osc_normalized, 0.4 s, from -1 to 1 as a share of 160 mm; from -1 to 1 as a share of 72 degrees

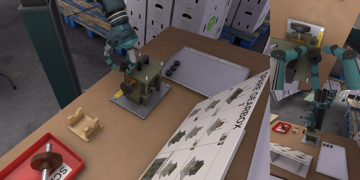R 187 -359 162, 0 0 -100, -45 89 0, 45, tips 0 -30 152, 26 15 152, -27 16 152. Base. Camera 120 -893 571, 14 69 -70, 98 -19 1

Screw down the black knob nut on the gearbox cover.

[0.002, 0.000, 0.077, 0.000, 0.000, 0.261, 0.38, 0.000, -0.007, 0.006, 0.000, 0.000, 0.000, 0.000, 0.000, 0.000, 0.000, 0.000, 0.000]
